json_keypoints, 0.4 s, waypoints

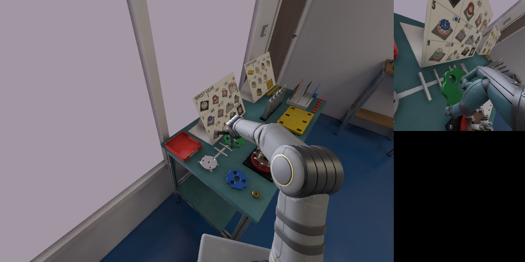R 580 111 909, -4 -4 -100, 99 -12 -3, 58, tips 10 2 104, 17 35 54, 2 111 100. Base. Camera 21 176 1482, 72 15 -68, 20 -98 0
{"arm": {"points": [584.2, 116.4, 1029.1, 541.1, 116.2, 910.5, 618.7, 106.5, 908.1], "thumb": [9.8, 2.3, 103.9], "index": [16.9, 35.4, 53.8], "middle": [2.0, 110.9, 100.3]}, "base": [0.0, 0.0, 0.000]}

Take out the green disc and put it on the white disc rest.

{"arm": {"points": [586.3, 135.4, 950.2, 551.6, 134.1, 831.1, 614.5, 126.7, 829.7], "thumb": [9.3, 17.8, 103.3], "index": [16.8, 35.1, 53.9], "middle": [2.5, 98.7, 106.1]}}
